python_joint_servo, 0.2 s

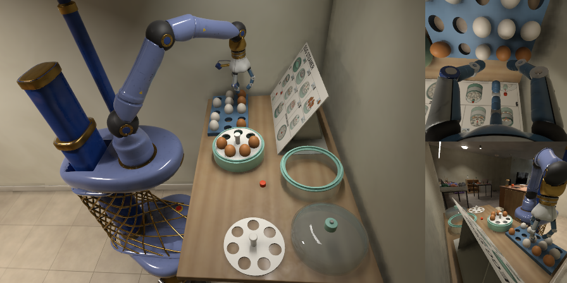R joints -36 35 9 77 -5 67 -22, 463 356 130, 1 1 -100, 39 92 1, 45, tips 0 -31 146, 26 15 147, -26 15 147. Torso joints 454. Base. Camera 582 -702 780, -20 71 -67, 98 15 -13
arm.servo_j([-0.626, 0.611, 0.152, 1.351, -0.095, 1.177, -0.387])
arm.gripper.move(0.045)
arm.move_thumb(0.000, -0.031, 0.146)
arm.move_index(0.026, 0.015, 0.147)
arm.move_middle(-0.026, 0.015, 0.147)
torso.move(0.454)
base.move(0.000, 0.000, 0.000)

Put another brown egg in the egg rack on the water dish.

arm.servo_j([-0.659, 0.659, 0.143, 1.316, -0.092, 1.175, -0.313])
